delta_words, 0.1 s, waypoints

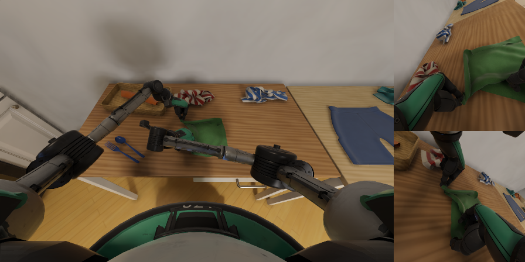R -62 528 298, 1 100 0, 64 -1 77, 27, tips 15 18 125, 15 76 125, 7 43 75, -10 40 66, -22 39 59. L -75 523 448, 0 98 -17, -86 -9 -49, 0, tips 6 -44 124, 18 -47 124, 6 -45 62, -10 -43 56, -22 -42 51. Base. Head 0 52. Camera 1375, 0 82 58, 100 0 0

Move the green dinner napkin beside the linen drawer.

R right 3 down 10 near 1 ccw 1 open 1t500500500m500500500r500500500l501501499 L right 0t511481493i503516492m500501501r500500500l500500500 B500500500 E505497
